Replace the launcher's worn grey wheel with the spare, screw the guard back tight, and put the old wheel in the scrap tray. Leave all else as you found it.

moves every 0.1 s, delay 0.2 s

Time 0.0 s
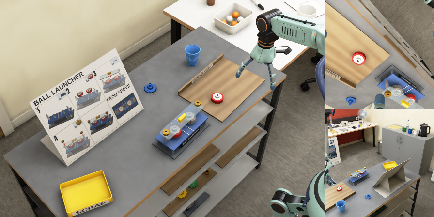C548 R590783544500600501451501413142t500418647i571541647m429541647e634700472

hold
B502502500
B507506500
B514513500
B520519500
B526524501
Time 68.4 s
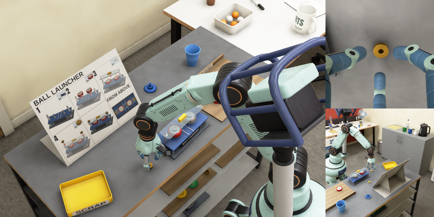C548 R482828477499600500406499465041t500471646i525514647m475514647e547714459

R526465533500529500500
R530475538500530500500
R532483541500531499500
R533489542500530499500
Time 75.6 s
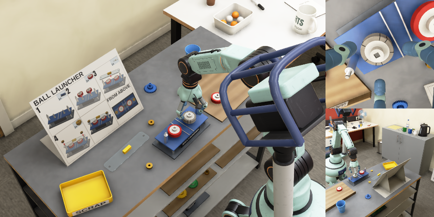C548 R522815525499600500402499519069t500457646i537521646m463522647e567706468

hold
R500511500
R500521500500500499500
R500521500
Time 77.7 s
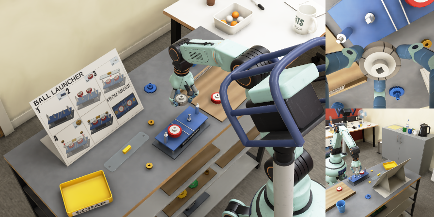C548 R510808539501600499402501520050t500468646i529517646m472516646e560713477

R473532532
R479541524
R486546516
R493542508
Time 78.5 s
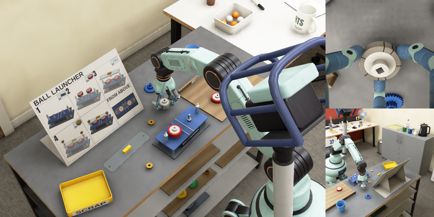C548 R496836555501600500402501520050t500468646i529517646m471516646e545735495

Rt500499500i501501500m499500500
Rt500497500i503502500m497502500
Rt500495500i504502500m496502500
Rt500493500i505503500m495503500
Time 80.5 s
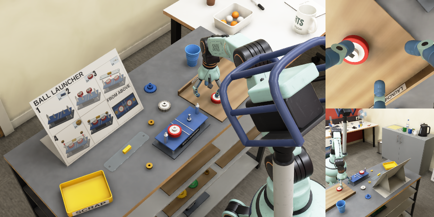C548 R548825563500600500417500555075t500454646i539523646m461522646e569718492

R516503503500503499500
hold
hold
hold
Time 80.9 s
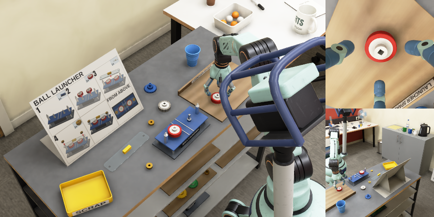C548 R556826565500600500420500560075t500454646i539523646m461522646e571717493

R499514500500484500500
R499527500500470500500
R499527500500470500500
R499520500500477501500t500506501i495497501m505497501
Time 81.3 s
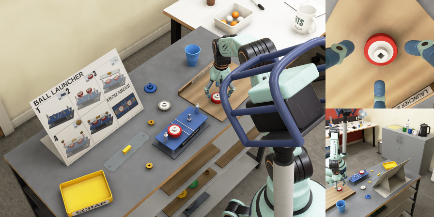C548 R555832565501600500409501541075t500454646i539523646m461522646e570719496

R500510499500488501500t500512501i490494501m510494501
R500503500t500512500i490494500m510494500
R500500500t500502499i497499499m503499499
Rt500508498i490494497m510495497
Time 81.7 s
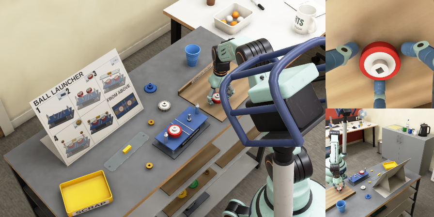C548 R555837565500600500402500520056t500464647i532518647m469518647e570722498

Rt500514496i483490494m517490494
Rt500518495i479488492m522487492
R500498500
R500488500m520489492
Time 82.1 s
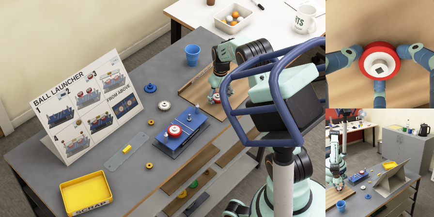C548 R555837565500600500402500521050t500467646i529517646m472516646e570722498

R499476499
R496464496
R492456492
R486456484
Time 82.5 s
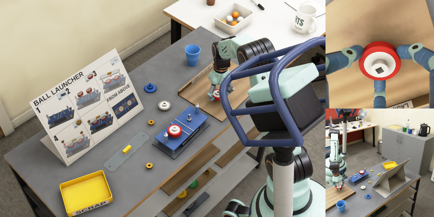C548 R555830564500600500402500521050t500467646i529517646m472516646e570719495

R479460477
R473468470500499499500
R469476464
R467484462
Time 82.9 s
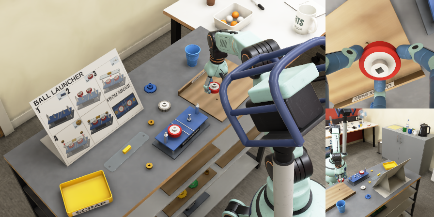C548 R546811554500600501402500520050t500467646i529517646m472516646e571710480

R466489461
R465494460
R467500462
R472510467
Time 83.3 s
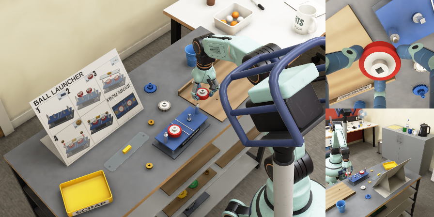C548 R532806537501600501402501520050t500467646i529517646m472516646e570705469

R478518475499499501500
R487523485
R495521494
R498513498
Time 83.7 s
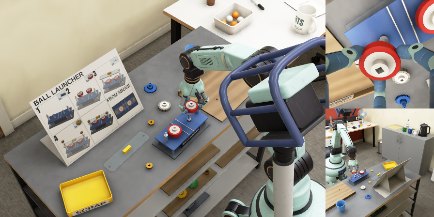C548 R523811526501600501402500519050t500467646i529517646m472516646e569705467

hold
hold
hold
R501501501
R501503501
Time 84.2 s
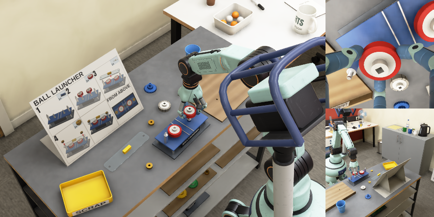C548 R522815525500600500402500519050t500467646i529517646m472516646e567706468

R500504501
R500505500
R500505500
R500505500
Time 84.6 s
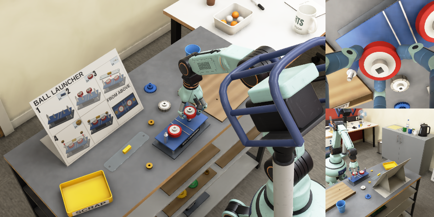C548 R522817526500600500402500519050t500467646i529517646m472516646e566706469

R500505500500501500500
R500505500
R500506500
R500505500
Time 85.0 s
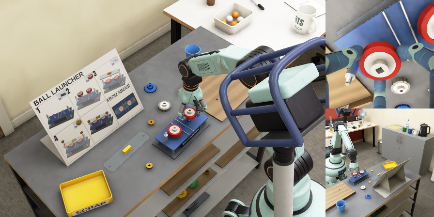C548 R522819525500600500402500520050t500467646i529517646m472517646e566707469

R500505500
R500505500
R500506500
R500505500
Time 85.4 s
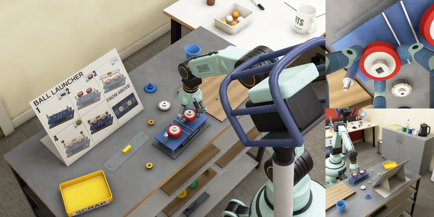C548 R522821526500600500402500520050t500467646i529517646m472517646e565708471

R500505500
R500505500
R500504500
hold
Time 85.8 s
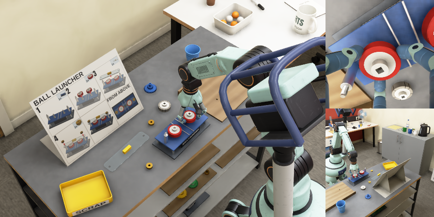C548 R522823526500600500402500520050t500467646i529517646m472517646e564708471

hold
Rt500508498i489494497m510494497
Rt500499500i499500500m501500500
Rt500498500i502501500m498501500
Rt500496500i503502500m497502500
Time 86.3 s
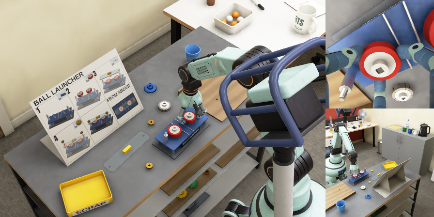C548 R522824526500600500402500520051t500467646i529517646m471517646e564709472

Rt500493500i506503500m493504500
Rt500493500i506503500
Rt500496500i504502500
hold
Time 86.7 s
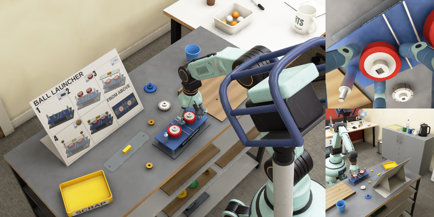C548 R522824526500600500402500520062t500461646i534519646m467520646e564709472

R500492500m499500500
R500479500
R495470498500501500500
R486468494500503500500
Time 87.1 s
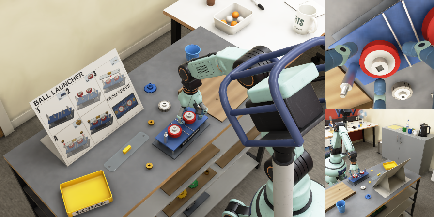C548 R522820526500600500402500520067t500459646i536521646m464521646e565707470

R472476488500505500500t500511500i490494500m510494500
R458489483499507500500
R450499479499509499500t500510500i491495500m509495500
R448502478500510500500t500504499i495497499m505497499
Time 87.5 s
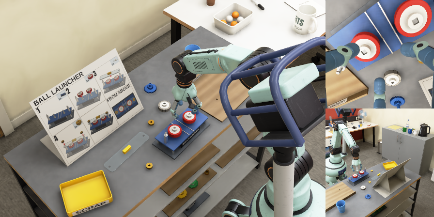C548 R513810522500600500403500525057t500464646i532518646m468518646e566706467

R448502478500510501500t500502500i498499500m502499500
R448502477500510501500t500505499i494497498m506496498
R449504478500510500500t500499501i501501501m500500501
R449506478500511500500t500505499i493496498m507496498
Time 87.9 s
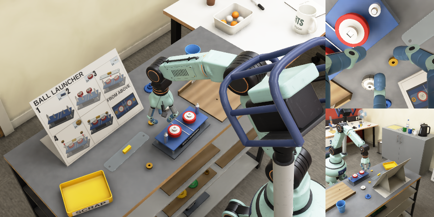C548 R488811511501600500409500541040t500472646i524514646m476514646e554712468

R449509478500511501500t500498501i502501501m498501501
R450512479500510501500i502501501
R457520482500510501500
R468530487500509501500
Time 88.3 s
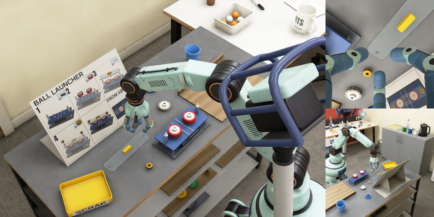C548 R469814502501600500416501554036t500473646i522513645m478513646e544719468

R482534493500508501500m499501500
R493533497500506501500
R499523500
R500510500
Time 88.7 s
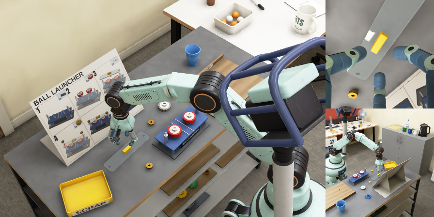C548 R457826497501600500423501564041t500471647i525514646m475514646e532730468

hold
hold
hold
R501509501
R501518501
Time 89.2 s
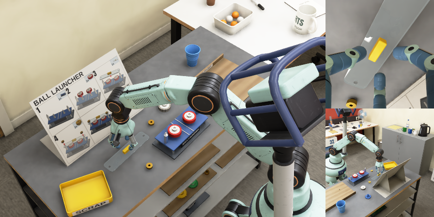C548 R457831497500600500424500565042t500471647i525514646m475515646e530732468

R500518500
R500513500499500501500t500506500i495497500m505497500
R500507500t500512500i490494500m510494500
R500503500500500500500t500511500i490494500m510494500
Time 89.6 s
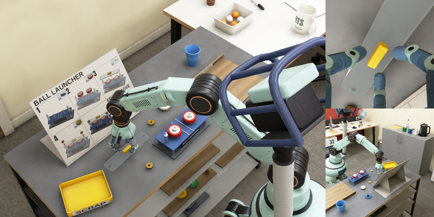C548 R457836497500600500424500565042t500471647i525514646m475515646e529734469

Rt500504498i495497498m505497498
R500500500t500509496i489493494m511494494
Rt500514493i483490490m517490490
Rt500516493i484490491m515490491
